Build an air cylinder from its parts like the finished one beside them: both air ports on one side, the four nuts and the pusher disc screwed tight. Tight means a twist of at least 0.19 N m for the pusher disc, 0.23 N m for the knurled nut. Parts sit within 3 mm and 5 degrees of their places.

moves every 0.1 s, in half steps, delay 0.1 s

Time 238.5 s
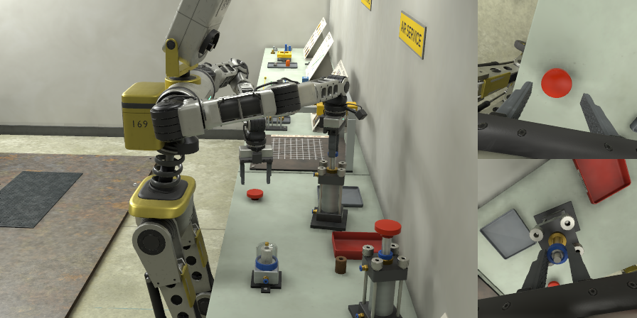C520 R570663696500600500465500406030e526603639 L511703740500600500600500508077e493619804

R500540500
R500538500
R500532500
R500526500
R500524500
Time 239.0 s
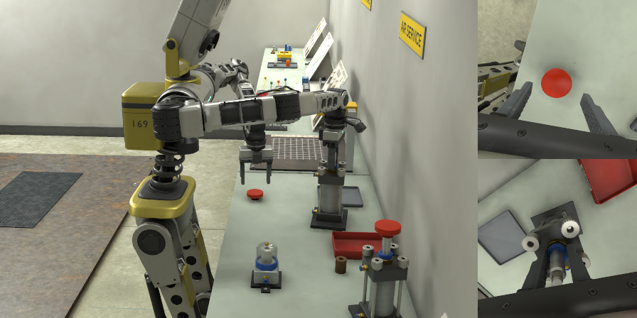C520 R570672696500600500465500406030e526608639 L511703740500600500600500508077e493619804

R500528500
hold
hold
R500518500
R500508500
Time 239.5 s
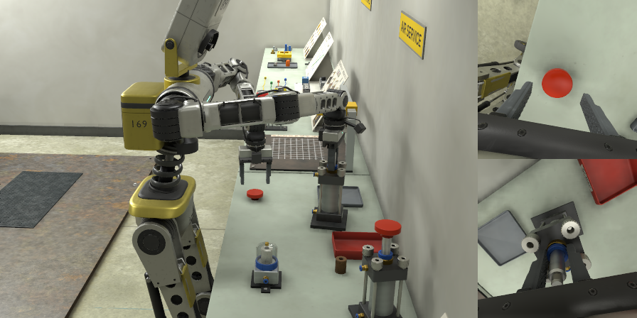C520 R570672696501600500465500406030e526608639 L511703740500600500600500508077e493619804

R500498500
R500492500
R500490500
hold
hold
R500492500500500500510 L498512501499500498497
